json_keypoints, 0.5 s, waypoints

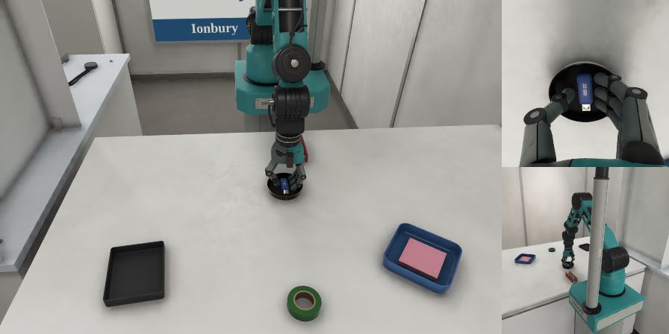R 492 6 23, 0 0 -100, 0 100 0, 24, tips 0 -21 122, 19 18 123, 0 18 123, -19 18 124. Camera 1220 -117 635, -79 4 -61, 5 100 0
{"arm": {"points": [492.0, 6.8, 142.7, 492.0, -15.6, 22.7, 492.0, 28.6, 22.6], "thumb": [0.0, -21.0, 122.1], "index": [19.3, 17.9, 123.3], "middle": [0.0, 18.0, 123.3], "ring": [-19.3, 18.4, 123.6]}}

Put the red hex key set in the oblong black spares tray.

{"arm": {"points": [490.6, 7.3, 146.7, 490.6, -15.9, 26.7, 490.6, 29.9, 26.6], "thumb": [0.0, -21.6, 122.0], "index": [19.3, 18.7, 123.4], "middle": [0.0, 18.7, 123.3], "ring": [-19.3, 19.1, 123.6]}}
